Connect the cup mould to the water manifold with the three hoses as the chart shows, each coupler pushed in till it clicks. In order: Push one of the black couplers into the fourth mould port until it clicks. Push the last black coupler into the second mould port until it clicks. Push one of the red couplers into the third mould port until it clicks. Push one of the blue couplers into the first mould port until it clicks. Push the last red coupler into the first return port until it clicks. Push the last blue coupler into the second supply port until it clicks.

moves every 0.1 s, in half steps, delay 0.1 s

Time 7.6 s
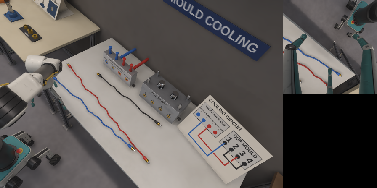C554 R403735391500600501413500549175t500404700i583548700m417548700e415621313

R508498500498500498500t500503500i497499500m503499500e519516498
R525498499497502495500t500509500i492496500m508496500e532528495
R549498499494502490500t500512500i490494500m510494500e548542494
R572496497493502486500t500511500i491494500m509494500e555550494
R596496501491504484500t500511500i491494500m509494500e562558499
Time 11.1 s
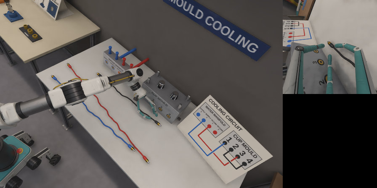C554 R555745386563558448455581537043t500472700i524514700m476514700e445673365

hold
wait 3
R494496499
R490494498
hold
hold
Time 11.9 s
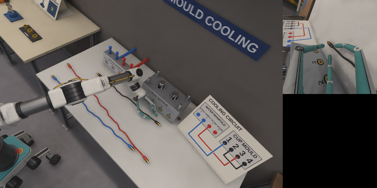C554 R555745386563558448456581538043t500472700i524514700m476514700e445673365

R495494497
hold
hold
R502498492t500501500i499499500m501499500
R511502486t500505500i495497500m505497500
R521508478
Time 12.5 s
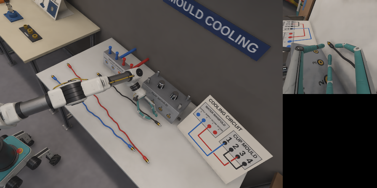C554 R555745385563558448455581537040t500473700i523513700m477513700e445673365

R526512473500502500500t500505500
R529516471t500505499i494497498m506497498
R528520473t500501500i499500500m501500500
R521524478
R512526484500500500500
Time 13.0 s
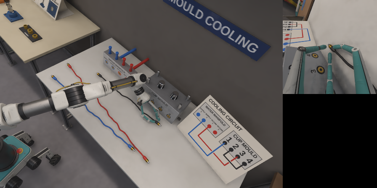C554 R562749379562558447456581538029t500478699i518510699m482510699e447682366

R502524490i501501500m499501500
R495518495
R492508498i501500500m499500500
R492504498
Ri501503501m499503501
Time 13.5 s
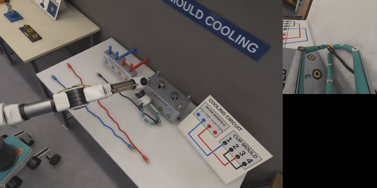C554 R563753378562558447456581538028t500478699i518508699m482508699e447685366

Rt500503500i498501501m502502501
Rt500505500i496500501m504500501
R495502497t500505500m505500500
Rt500505500i495499500m505499500
Rt500505500i495499500m505500500
Rt500505500i499502500m501502500
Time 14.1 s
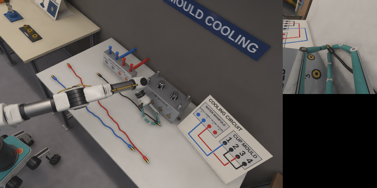C554 R563753378562559447455581538018t500485700i514506700m486506699e447685366

Rt500501500i497501500m502501500
Rt500504498i492498497m508498497
Rt500505498i490497497m509497497
Ri491497497
Rm508498498
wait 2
R495496497
R495494497
R493490496
R493486496
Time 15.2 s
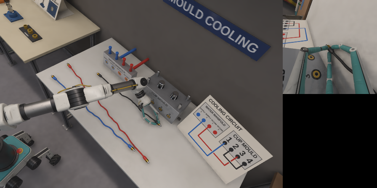C554 R563753378562559447455581538015t500487699i513505699m487506699e447685366

R493480496
R493476496500498500500
R493474494500492498500
R491474494500486498500t500502499
R492476492498478498500m509497497
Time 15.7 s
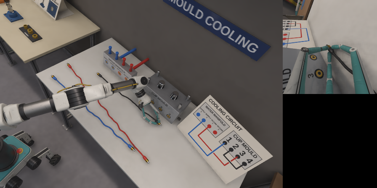C554 R563750378563558449455581537014t500488699i513506699m487506699e447678362

R492478490498474498500i491497497
R492478488498466498500
R491478486498460498500
R491480484498458498500
R493484484498456498500
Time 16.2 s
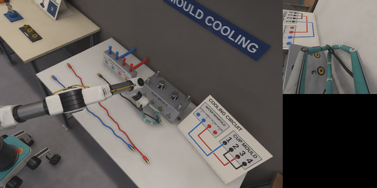C554 R563745377575556465449583524014t500488698i513506699m487506699e447663346

R494488482498456498500
R494488480501456496500
R496488481501456496500
R498490481501456496500i491497497m509498497
R498492481499456496500
